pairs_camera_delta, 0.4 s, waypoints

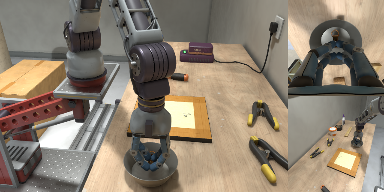R 16 159 612, 0 91 42, 99 6 -12, 0, tips 18 -6 147, 18 7 147, -18 7 146, -18 -5 146. Camera 478, 0 -88 -48

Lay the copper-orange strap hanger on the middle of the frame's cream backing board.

position x=+19 y=-63 z=+36 rotation rx=-0.1 ry=+0.0 rz=+0.0 thumb thumb_x=+0 thumb_y=+5 thumb_z=-2 index index_x=+0 index_y=-8 index_z=-3 middle middle_x=+0 middle_y=-6 middle_z=-3 ring ring_x=+0 ring_y=+6 ring_z=-3
